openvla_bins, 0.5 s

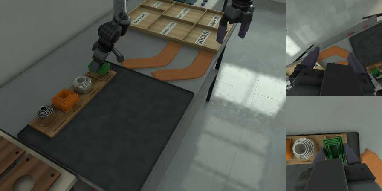R -210 -147 1081, -37 48 79, 38 -70 61, 61. L 342 -229 899, 0 71 71, -92 27 -28, 94. Base. Camera 744, 0 -71 -71

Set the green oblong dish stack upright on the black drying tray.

121 130 133 130 143 143 144 128 128 128 128 128 128 255 128 128 128
